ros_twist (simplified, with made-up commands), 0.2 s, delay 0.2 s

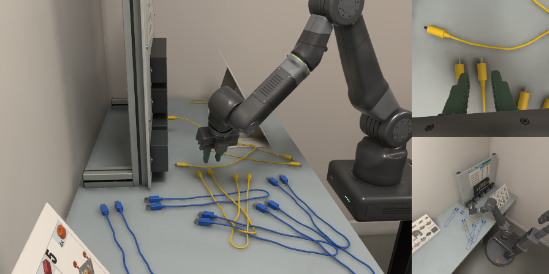R 589 3 66, 10 -43 -90, -97 -24 0, 27. Base. Camera 713 1088 613, -9 -91 -40, -100 9 2

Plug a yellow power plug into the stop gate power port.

twist: {linear: {x: -0.002, y: 0.000, z: 0.002}, angular: {x: 0.00, y: 0.00, z: 0.00}}
gripper: {position: 0.027}
cmd_vel: {linear: {x: 0.000, y: 0.000}, angular: {z: 0.00}}
